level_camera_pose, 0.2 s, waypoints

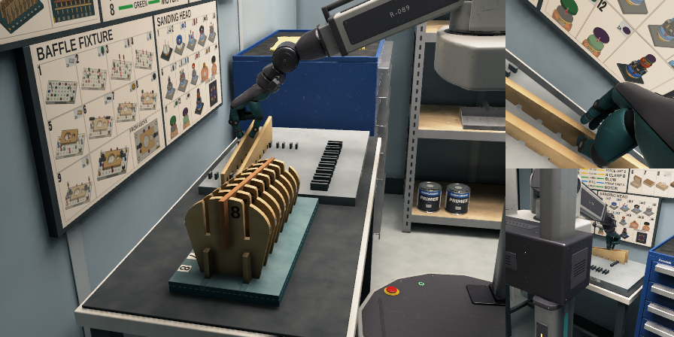R -34 429 1377, 0 100 0, -97 0 25, 17, tips 15 32 122, 24 63 123, 6 64 123, -8 32 78, -18 32 71. Base. Camera 518, -1 36 93, 100 4 0
R491607594500600500403500525017t500500500i500500500m500500500r500500500l500500500 B500500500

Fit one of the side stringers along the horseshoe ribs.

R491609594500600500403500525017r500500499
